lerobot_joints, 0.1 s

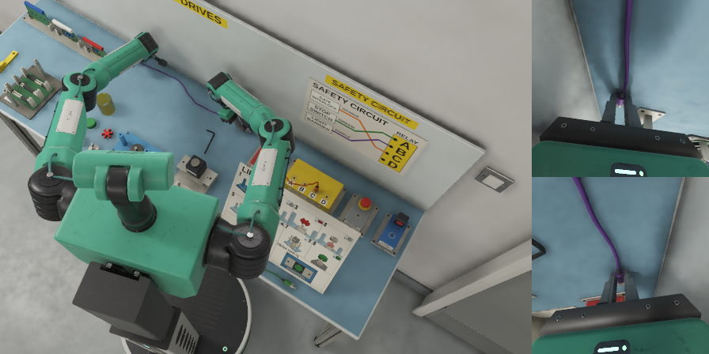R joints 73 -1 -108 48 -100 93 -17, 645 -60 16, -16 -45 -88, 95 -33 0, 14. L joints 71 23 -100 35 -122 62 -78, 811 444 16, 24 49 -84, -95 31 -8, 15. Torso joints 773. Base. Camera -225 -334 1637, 39 8 -92, 28 -96 4
{"right_j1.pos": 73.3, "right_j2.pos": -1.1, "right_j3.pos": -107.9, "right_j4.pos": 48.3, "right_j5.pos": -100.1, "right_j6.pos": 93.1, "right_j7.pos": -17.0, "right_grip.pos": 13, "left_j1.pos": 70.9, "left_j2.pos": 23.4, "left_j3.pos": -100.4, "left_j4.pos": 34.8, "left_j5.pos": -122.5, "left_j6.pos": 62.1, "left_j7.pos": -78.0, "left_grip.pos": 13, "t1.pos": 773.3, "forward.pos": 0.0, "left.pos": 0.0, "turn_left.pos": 0.0}

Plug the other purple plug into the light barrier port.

{"right_j1.pos": 73.3, "right_j2.pos": -1.2, "right_j3.pos": -107.9, "right_j4.pos": 48.3, "right_j5.pos": -100.1, "right_j6.pos": 93.1, "right_j7.pos": -17.0, "right_grip.pos": 0, "left_j1.pos": 70.9, "left_j2.pos": 23.5, "left_j3.pos": -100.5, "left_j4.pos": 34.9, "left_j5.pos": -122.5, "left_j6.pos": 62.1, "left_j7.pos": -77.9, "left_grip.pos": 0, "t1.pos": 773.3, "forward.pos": 0.0, "left.pos": 0.0, "turn_left.pos": 0.0}
